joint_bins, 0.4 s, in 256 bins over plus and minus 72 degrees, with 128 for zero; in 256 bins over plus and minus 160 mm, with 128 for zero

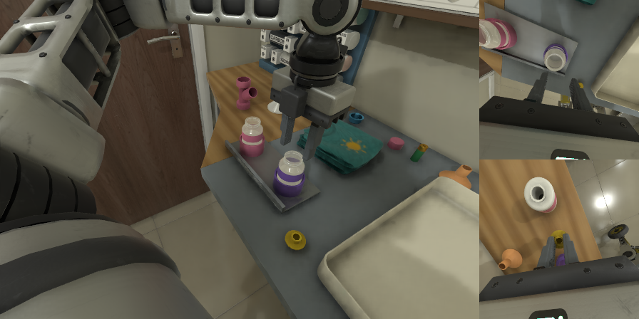R joints 115 77 -122 55 -96 89 -83, 359 -687 82, -14 -22 -97, -86 50 1, 16. L joints 113 48 -102 113 106 -89 52, 397 184 145, 0 0 -100, -17 -98 0, 42. Torso joints 376. Base. Head 42 43. Camera 101 56 394, 54 49 -68, 67 -74 0

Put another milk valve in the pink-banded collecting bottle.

128 128 128 128 128 128 128 0 125 121 132 144 128 132 101 98 129 128 128 128 128 128
